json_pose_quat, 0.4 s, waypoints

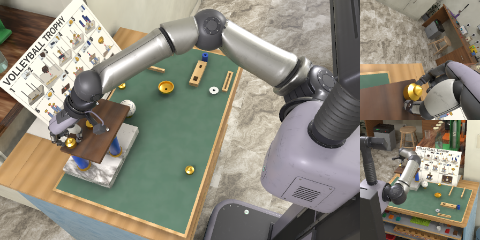R 617 91 178, 0 0 -100, 81 58 0, 17, tips 12 20 104, 13 60 105, 6 38 58, -9 35 52. Base. Camera 207 372 866, 19 -53 -83, -94 -33 -1
{"arm": {"position": [0.617, 0.091, 0.178], "rotation": [0.001, -0.457, -0.890, -0.002], "gripper": 0.017, "thumb": [0.012, 0.020, 0.104], "index": [0.013, 0.060, 0.105], "middle": [0.006, 0.038, 0.058], "ring": [-0.009, 0.035, 0.052]}, "base": [0.000, 0.000, 0.000]}

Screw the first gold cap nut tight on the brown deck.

{"arm": {"gripper": 0.005, "thumb": [-0.003, 0.028, 0.105], "index": [0.027, 0.052, 0.105], "middle": [0.006, 0.038, 0.057], "ring": [-0.009, 0.035, 0.053]}}
